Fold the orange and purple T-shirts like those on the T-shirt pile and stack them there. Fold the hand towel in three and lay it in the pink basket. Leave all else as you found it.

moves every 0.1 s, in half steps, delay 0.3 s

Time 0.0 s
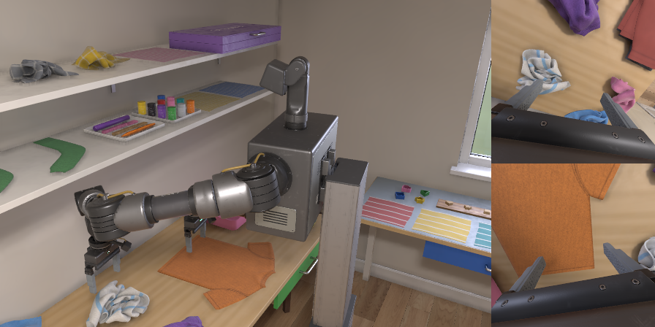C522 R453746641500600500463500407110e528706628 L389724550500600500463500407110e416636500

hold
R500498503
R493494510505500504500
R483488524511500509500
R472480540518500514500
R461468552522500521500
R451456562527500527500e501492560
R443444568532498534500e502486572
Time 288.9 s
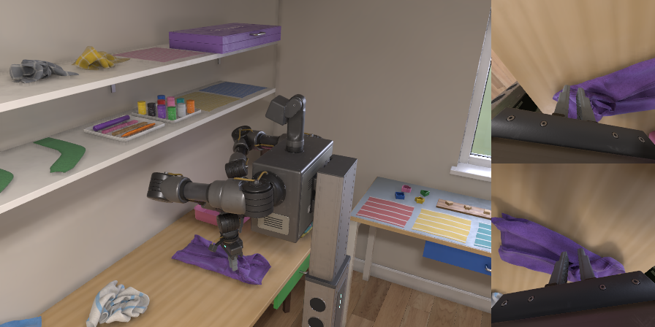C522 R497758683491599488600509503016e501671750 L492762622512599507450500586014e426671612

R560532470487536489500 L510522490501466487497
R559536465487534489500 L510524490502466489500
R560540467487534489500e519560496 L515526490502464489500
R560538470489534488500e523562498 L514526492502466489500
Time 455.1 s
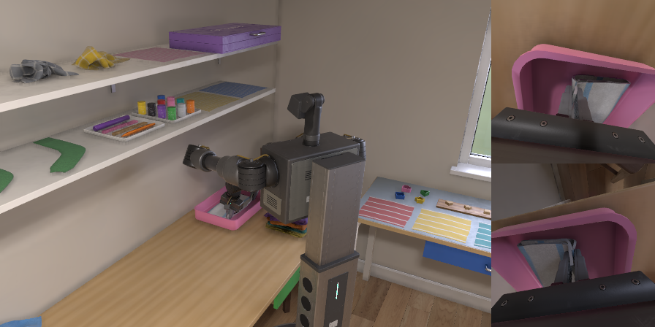C522 R513776803470595501584527452007e589687788 L483776750485595527416473547007e449677706

R505498497500500500511 L505498497501500502511
R508496494501500502523 L508498494501500502523
R511494492 L511496492
R513494494500500500510 L513494494500500500514
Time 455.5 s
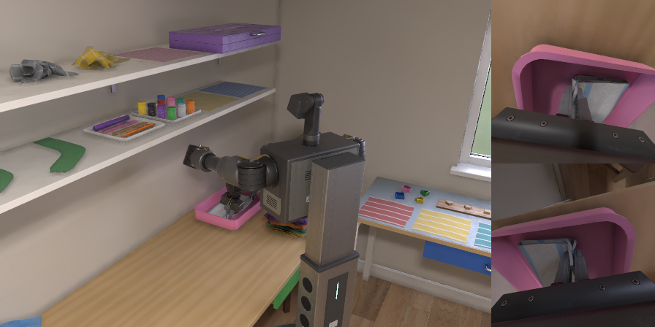C522 R513776803470595501584527452012e589687788 L483776750484595527416473547007e449677706

R511494495 L511494495
R509494496 L508496494
R508494494 L507496495
R507490495 L508492497
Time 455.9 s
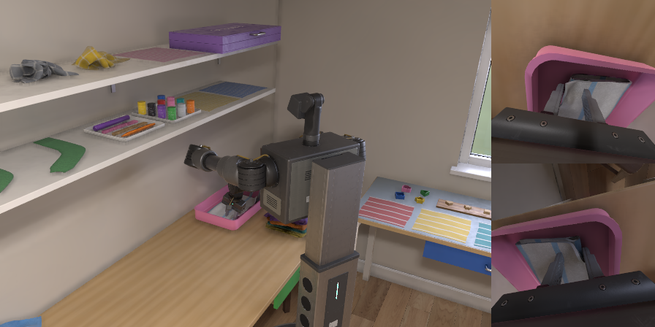C522 R515775801469595501584528452036e593687789 L485775748484595527416472547036e450676706

R507486495499500498500 L508486497499500498500
R508480497498500497500 L508482497498500497500
R507476495495500493500 L507476495495500493500
R504470495494500492500 L505468497494500492500
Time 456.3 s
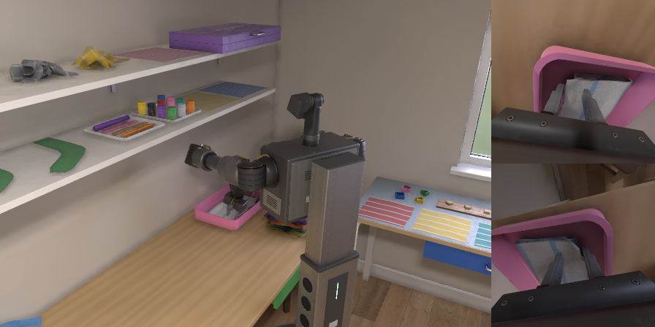C522 R517773801470595501584527452036e594685790 L487773748485595527416473547036e450675707

R500458497496500491500 L502458499494500492500
R498448501497500492500 L497452500495500493500
R495442506495500493500 L494446502497500492500e482454488
R492446506497500495500 L491448501
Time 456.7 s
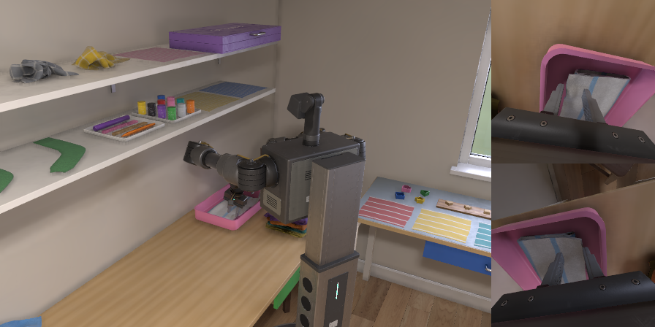C522 R518767800475597498585521452036e593681790 L488767747489597524415479548036e448671706

R493466505 L493466500498500497500
L497486500
R500500500499500498500
hold
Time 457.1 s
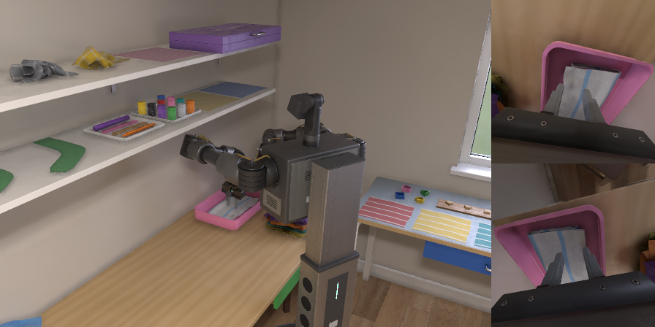C522 R517757801478597497585518451036e589674791 L486757747493597522414482549036e445663704

R500500500
hold
R502492499501500502509 L502492499501500502510
R504480499503500505500 L503480498505500504500
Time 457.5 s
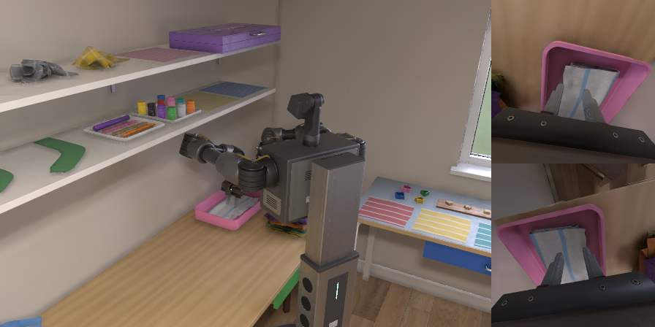C522 R517757801478598496586517451036e589674790 L486757747493597522414483549036e445663704

R506466501505500511527 L504464499510502507527
R507452500508500514500 L505452497514502512500
R509444499509500516529 L507444495516502513529e520448511
R507442500510500517500e553474512 L507440495516502513500e524430510
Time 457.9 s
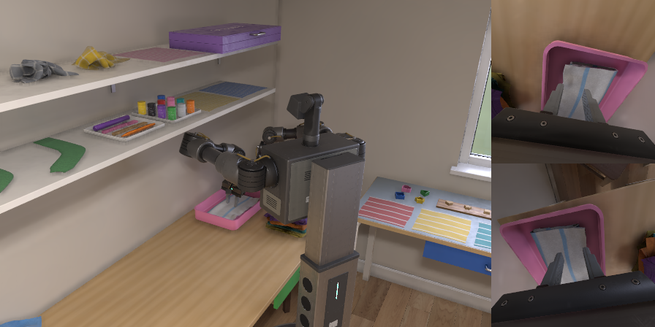C522 R517753801475597498585521452052e593673792 L487754747491596525415479548051e445660704

R504450499509500516513 L504446495514502512513e527434510
R503460498506500513500 L502456496511502509500e525450507
R500474497 L500472497506500505500
hold
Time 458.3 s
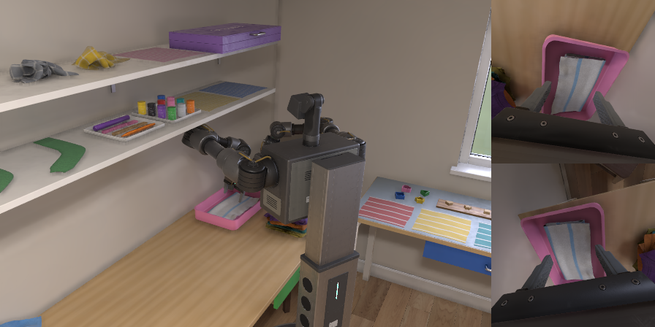C522 R519742801464593505582534453090e603668794 L488742746483592536418466547090e450648706

R499498498500500500500
hold
hold
hold
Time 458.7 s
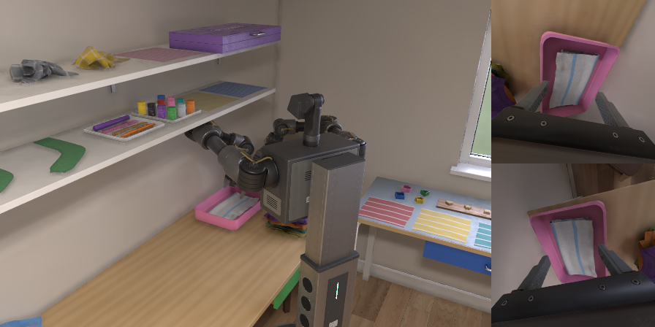C522 R519739801461592506581537454090e606667795 L488738746480590539419463545090e452644706

Le489524498
Le480548497
Le477562495
Le482558496
